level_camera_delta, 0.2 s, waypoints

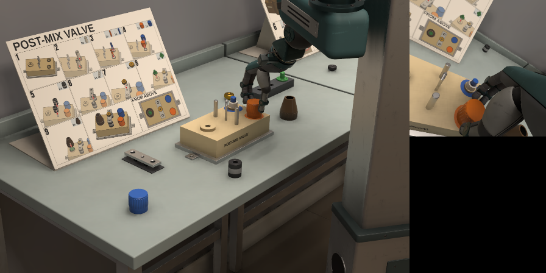R 129 641 1526, -10 99 -5, -47 0 88, 43, tips 14 18 124, 22 76 125, 4 76 125. Base. Camera 731, 1 43 90, 100 -1 0

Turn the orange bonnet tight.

R500500500501498499498t501501500i500499500m501500500 B500500500
